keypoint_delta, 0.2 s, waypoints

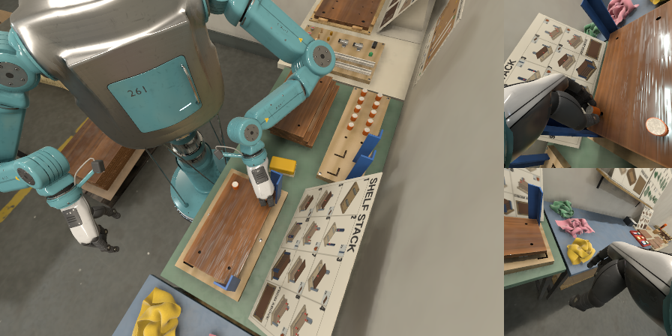R -387 628 146, 17 98 6, 18 3 -98, 47, tips 15 4 124, 15 89 126, 6 44 74. L -9 711 266, 10 99 4, -36 0 93, 13, tips 15 -32 124, 24 -60 125, 7 -59 126. Base. Camera 808, -6 89 45, 100 6 0

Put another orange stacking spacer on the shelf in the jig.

R500500500501500496499500505t500500500i500499500m500500499 L500502500505500489496500512t501493498i499503499m499506497 B500500500
